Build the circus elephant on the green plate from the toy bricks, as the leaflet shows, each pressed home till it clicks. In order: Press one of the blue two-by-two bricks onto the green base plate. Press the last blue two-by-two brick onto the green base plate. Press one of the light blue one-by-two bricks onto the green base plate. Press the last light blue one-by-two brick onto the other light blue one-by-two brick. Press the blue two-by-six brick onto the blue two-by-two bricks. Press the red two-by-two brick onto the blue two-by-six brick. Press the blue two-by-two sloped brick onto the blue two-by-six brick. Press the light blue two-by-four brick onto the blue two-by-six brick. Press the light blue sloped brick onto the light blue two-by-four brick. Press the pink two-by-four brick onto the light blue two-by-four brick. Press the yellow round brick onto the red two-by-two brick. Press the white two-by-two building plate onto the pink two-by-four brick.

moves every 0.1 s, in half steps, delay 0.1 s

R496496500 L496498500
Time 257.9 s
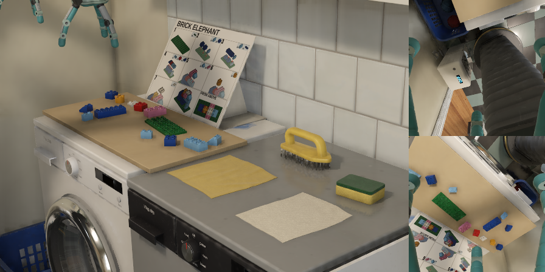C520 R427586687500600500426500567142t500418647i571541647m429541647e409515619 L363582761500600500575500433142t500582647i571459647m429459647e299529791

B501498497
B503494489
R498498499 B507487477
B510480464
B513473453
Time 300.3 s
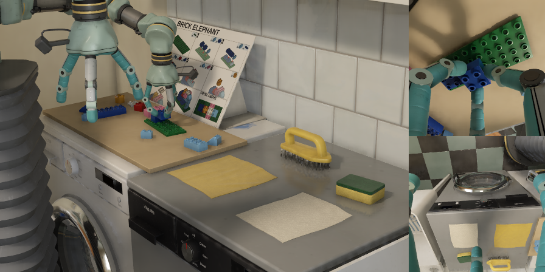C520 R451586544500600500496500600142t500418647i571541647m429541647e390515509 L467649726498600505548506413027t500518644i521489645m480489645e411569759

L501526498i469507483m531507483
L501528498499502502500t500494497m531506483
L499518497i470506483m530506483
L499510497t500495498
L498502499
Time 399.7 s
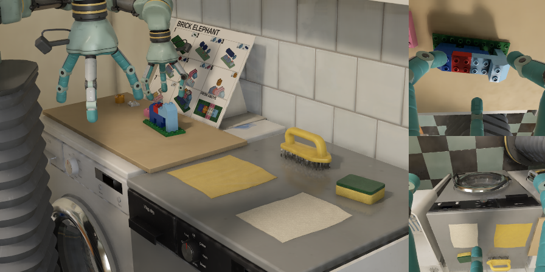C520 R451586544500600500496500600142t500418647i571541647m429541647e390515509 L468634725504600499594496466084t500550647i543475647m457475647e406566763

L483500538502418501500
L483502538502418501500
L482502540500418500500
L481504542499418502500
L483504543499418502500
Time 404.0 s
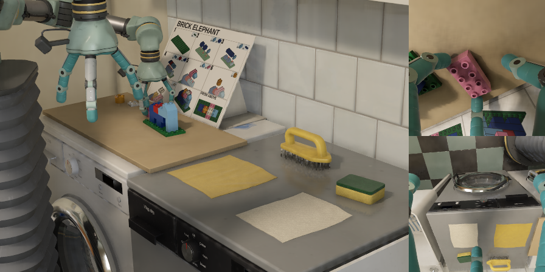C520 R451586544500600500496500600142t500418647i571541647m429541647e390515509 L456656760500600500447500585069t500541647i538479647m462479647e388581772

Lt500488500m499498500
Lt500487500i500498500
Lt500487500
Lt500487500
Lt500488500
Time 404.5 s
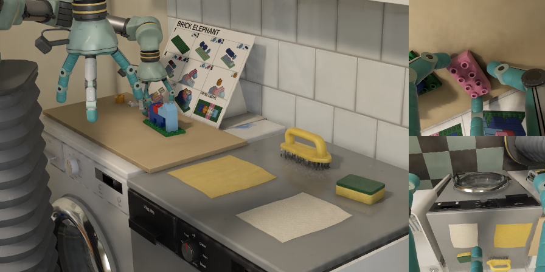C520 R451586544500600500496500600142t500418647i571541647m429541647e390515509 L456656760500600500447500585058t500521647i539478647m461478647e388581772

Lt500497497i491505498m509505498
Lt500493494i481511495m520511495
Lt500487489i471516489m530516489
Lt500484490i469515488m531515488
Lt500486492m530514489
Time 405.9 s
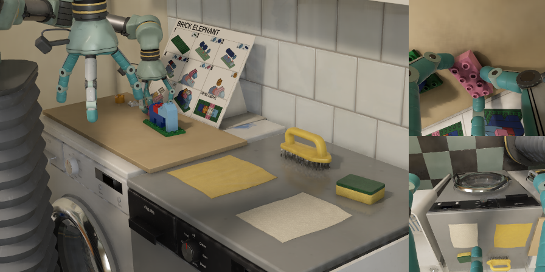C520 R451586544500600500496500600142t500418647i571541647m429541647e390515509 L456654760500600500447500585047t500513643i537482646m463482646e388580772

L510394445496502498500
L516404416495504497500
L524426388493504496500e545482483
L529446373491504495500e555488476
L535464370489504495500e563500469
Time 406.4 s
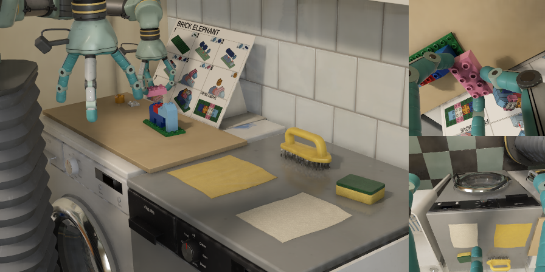C520 R451586544500600500496500600142t500418647i571541647m429541647e390515509 L459636749502600498448503586047t500513643i537482646m463482646e390575772

L536480377489506495500
L532494399
L525506425495504497500
L514508455t500488494i469512489m531512488
hold
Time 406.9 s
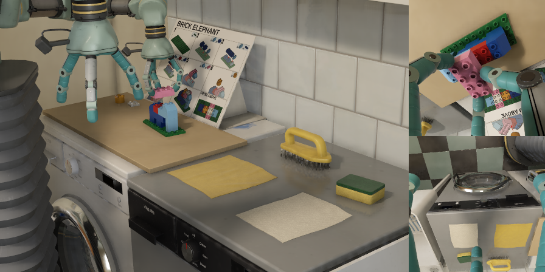C520 R451586544500600500496500600142t500418647i571541647m429541647e390515509 L466632726504600492451509587047t500513643i537482646m463482646e401576766

L501500494499500497500
hold
hold
hold
L497506501
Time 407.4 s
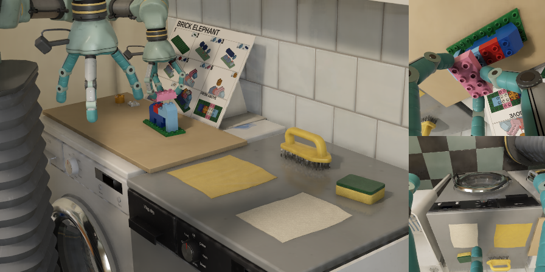C520 R451586544500600500496500600142t500418647i571541647m429541647e390515509 L467633724506599492451510587047t500513643i537482646m463482646e403577765

L498514504501502503500
L499524502
L498526499t500489494i469512488m532511488
L499524497500500500500
L499516497
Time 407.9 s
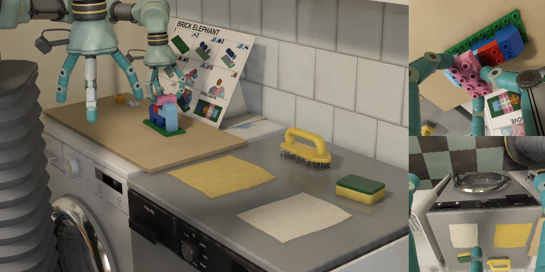C520 R451586544500600500496500600142t500418647i571541647m429541647e390515509 L467637724504600492452509587047t500513643i537482646m463482646e403578764

L499512497
L498508499
L498506499
hold
hold
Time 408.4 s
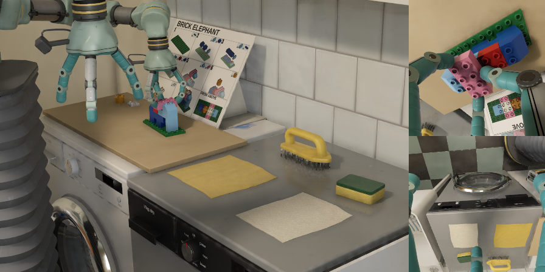C520 R451586544500600500496500600142t500418647i571541647m429541647e390515509 L467640724505600492452509587047t500513643i537482646m463482646e403580764

Lt500490495i468512488
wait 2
L497504501
L497508501
L497514501
L497520501
L499524502
L500524500
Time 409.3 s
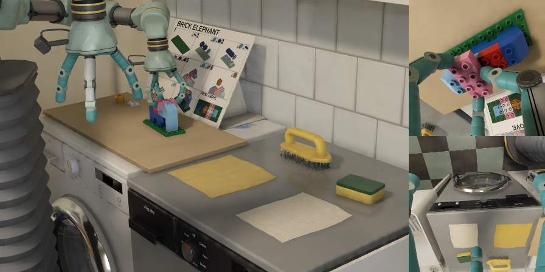C520 R451586544500600500496500600142t500418647i571541647m429541647e390515509 L467641724505600492452510587047t500513643i537482646m463482646e403580764

L500522500t500491496m532511488
Lt500486492i470514489m530514489
hold
hold
L498508499t500494497i484507496m516507496
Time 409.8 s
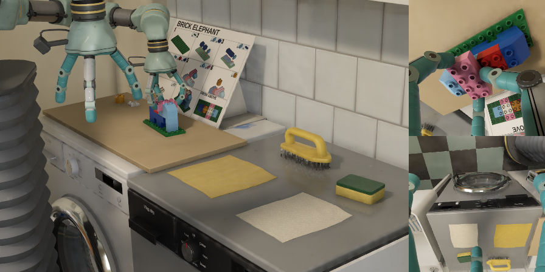C520 R450586544500600500496500600142t500418647i571541647m429541647e390515509 L467641724505599491452510587046t500512642i537483645m464483645e403581764

L496500498t500501501i500499500m500499500
L496494498t500503501i501499500m499499500
L496490498t500504501i502498500m498498500
L496482498t500505500i502498500m498498500
L495472502t500514502i505495501m494495501
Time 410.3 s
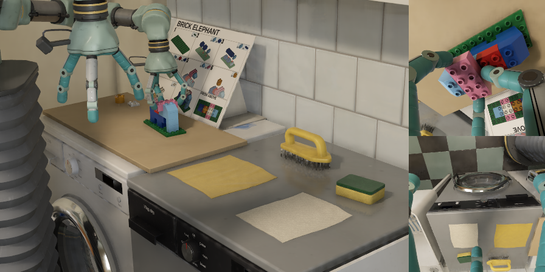C520 R451586544500600500496500600142t500418647i571541647m429541647e390515509 L468641724505600492452509587052t500515643i540481645m461481645e403581764

L490460511500498500500t500529503i512490501m487490501
L484452528502494501500t500528503i509492501m490491501
L466456557502488501500t500519501i504496500m495495500
L447468585504482502500i498500500m502500500
L433484607504478502500t500503500i495502500m504502500
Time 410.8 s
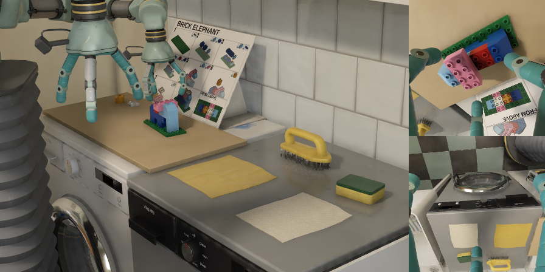C520 R451586544500600500496500600142t500418647i571541647m429541647e390515509 L465634728505600493449509586091t500547646i549473647m451472647e401577766

L427498620504476502500i494503500m506503500
L428508623504474502500
L429512621503474504500
L429518616503474504500i499500500
L428520614503476504500
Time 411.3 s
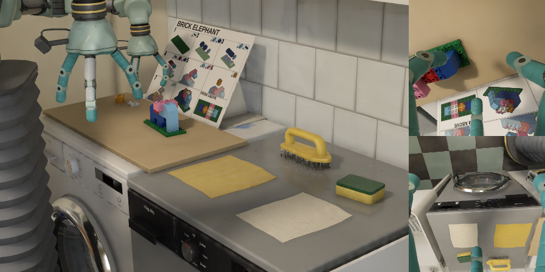C520 R451586544500600500496500600142t500418647i571541647m429541647e390515509 L451634752504600496435506576083t500549646i543475647m456475647e383573775

L426524613504476505500
L425526615504476505500
L424526616504476505500
L424526614503476504500
L426528613504476502500
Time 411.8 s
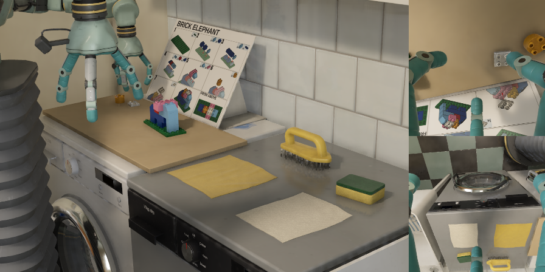C520 R451586544500600500496500600142t500418647i571541647m429541647e390515509 L437640775502600498423502564083t500549646i543475647m457475647e367570778

L431530608504478502500
L444530592504480502500
L457528570503486504500
L474518541
L487510520502496501500
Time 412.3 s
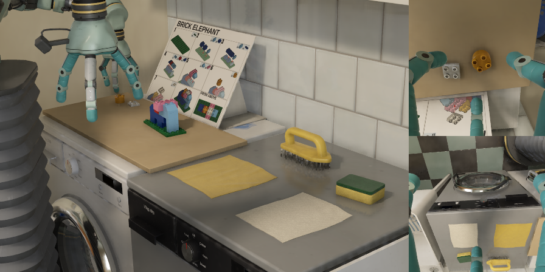C520 R451586544500600500496500600142t500418647i571541647m429541647e390515509 L426645793500600500416500554083t500549646i543475647m457475647e359568779

hold
hold
hold
L496504498t500496500i496502500m504502500
L495514497t500488500i490506500m510506500
L495528497t500488500i490506500m510506500
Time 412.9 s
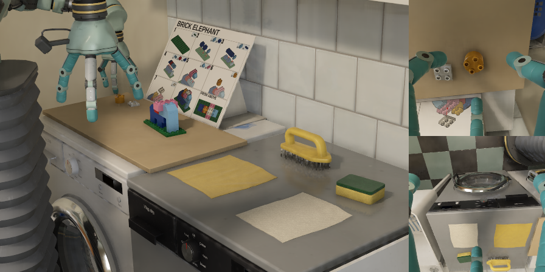C520 R451586544500600500496500600142t500418647i571541647m429541647e390515509 L425647796500600500415500552082t500548646i542475647m457475647e359568779

L495534497t500490500i490506500m510506500
L496536498t500494499i492505498m508504498
L498532499t500497500i498501500m502501500
L498522499t500495499i494503499m506503499
Lt500488497i486508496m514508496
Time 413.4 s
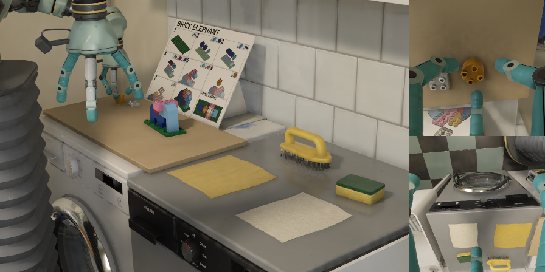C520 R451586544500600500496500600142t500418647i571541647m429541647e390515509 L424654796500600500415500552052t500534646i529483646m470483646e360569779

Lt500498500i497502500m503502500
Lt500505502i505497502m496498502
Lm492495503
Lt500504501i505497501m495497501
Lt500494500i496503500m504503500
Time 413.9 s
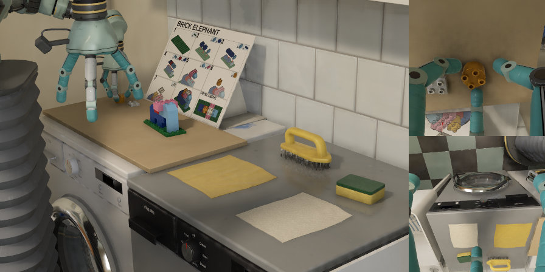C520 R451586544500600500496500600142t500418647i571541647m429541647e390515509 L424655796500600500415500552046t500532646i526485646m474485646e361570779

L496500500t500494500i495503500m505503500
Lt500494500
Lt500494500i495503500m505503500
Lt500494500i495503500m505503500
L498498499t500494500i495503500m505503500
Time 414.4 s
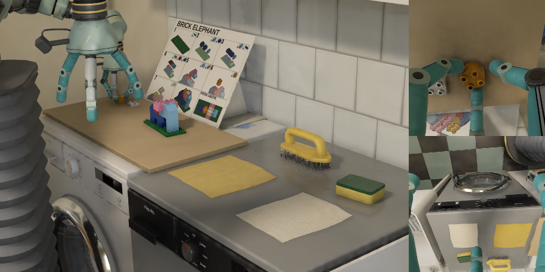C520 R451586544500600500496500600142t500418647i571541647m429541647e390515509 L424656796500600500415500552037t500526647i524487647m476486647e360570779

Lt500494500i499500500m501500500
L498498499t500494499
Lt500494499
Lt500495500
Lt500493497i487507495m513507495
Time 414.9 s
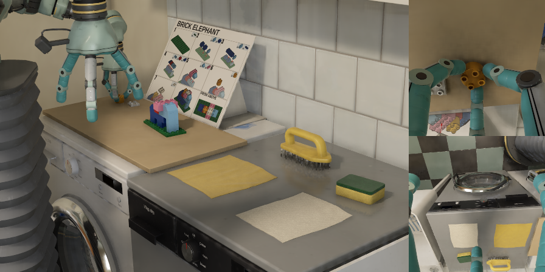C520 R451586544500600500496500600142t500418647i571541647m429541647e390515509 L424656796500600500415500552029t500517647i522488647m478487647e361570779

Lt500486492i476514487m523514487
Lt500479487i469518480m531518480
hold
Lt500480488m530516481
hold
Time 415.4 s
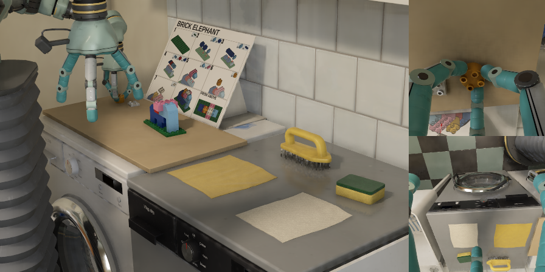C520 R451586544500600500496500600142t500418647i571541647m429541647e390515509 L424656796500600500415500552024t500514646i520489646m480489646e361570779

L498494499
L499482497
L503466490500502500500
L516448468500506500500
L532440442500512500500
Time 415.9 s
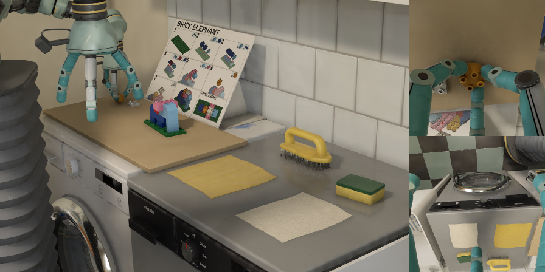C520 R451586544500600500496500600142t500418647i571541647m429541647e390515509 L424654796500600500415500552024t500514645i520489646m480489646e360570779

L548440415500518500500
L560446396498522499500
L566452390498524499500t500481489i470515481m530515481e552510495
L569456387498526499500
L567460386500526500500
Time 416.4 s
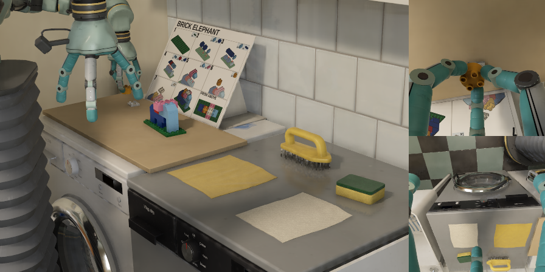C520 R451586544500600500496500600142t500418647i571541647m429541647e390515509 L433644781500600500421500562024t500514645i520489646m480489646e364570779

L566462381500526500500
L564466380500526500500
L566466381498526499500
L568468380498526499500
L569470378498526499500i469514480
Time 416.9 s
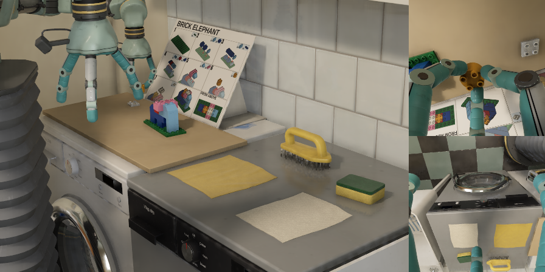C520 R451586544500600500496500600142t500418647i571541647m429541647e390515509 L447637758500600500433500575024t500514645i520489646m480489646e378573776

L568472377498524499500
L565476383500522500500
L551484405500518500500
L537494432500514500500
L519500463498510499500m531514481
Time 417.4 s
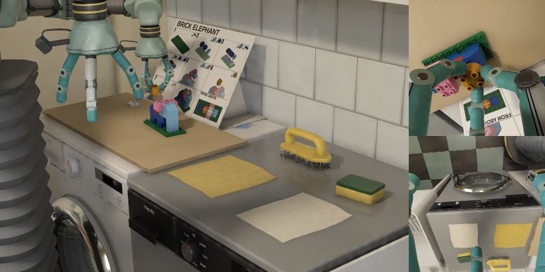C520 R451586544500600500496500600142t500418647i571541647m429541647e390515509 L460632734500600499446501584024t500514645i520489646m480489646e397575768

hold
L500500496
L498498499
hold
hold
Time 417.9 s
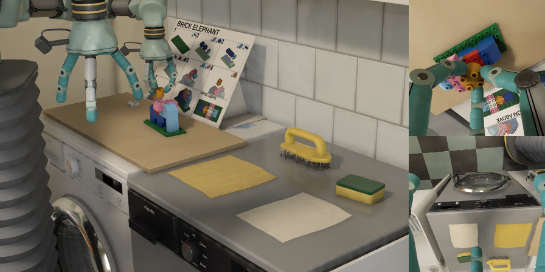C520 R451586544500600500496500600142t500418647i571541647m429541647e390515509 L463633730500600498450502587024t500514645i520489646m480489646e401576766

L502506501499498497500
L503516504497496496500t500482490i469513481
L502526505
L500528504
L499524502
L500518500
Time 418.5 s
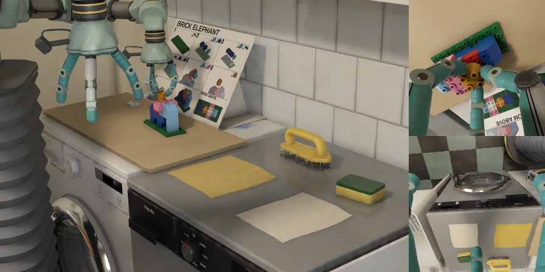C520 R451586544500600500496500600142t500418647i571541647m429541647e390515509 L464636730501600497449503586024t500514645i520489646m480489646e401578766

L501514498
L499512497
Lm532513481
hold
hold
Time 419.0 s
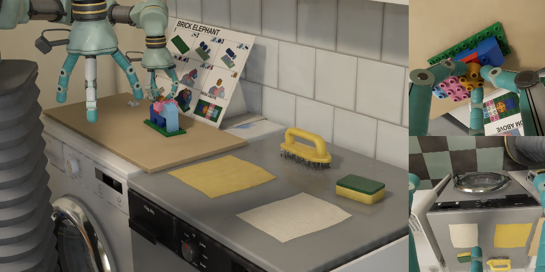C520 R451586544500600500496500600142t500418647i571541647m429541647e390515509 L464639730502600497449503586024t500514645i520489646m480489646e401579766

L496498500
L494496499
L494498499
L494500499
hold
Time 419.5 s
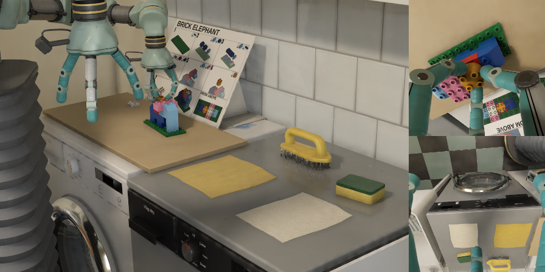C520 R451586544500600500496500600142t500418647i571541647m429541647e390515509 L464639730502600497449503586024t500513645i520489646m480488646e400579766

hold
hold
Lt500483491i468512481
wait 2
L498506499
L497512501
L497516501
L499520502
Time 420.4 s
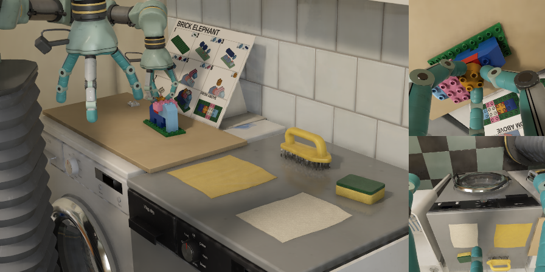C520 R451586544500600500496500600142t500418647i571541647m429541647e390515509 L464640730502600497449504586024t500513645i520489646m480488646e400579766

L499518502
hold
hold
hold
L496508503t500488494i475511487m524511487
L495500504t500496498i491503497m509504497
